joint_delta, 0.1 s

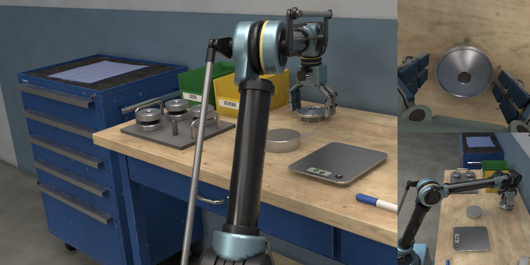R joints -23 31 98 0 89 23, 987 313 22, 0 0 -100, 0 100 0, 120. Camera -406 -653 570, 64 69 -33, 71 -70 -9

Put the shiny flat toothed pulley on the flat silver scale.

R500501503500500500500
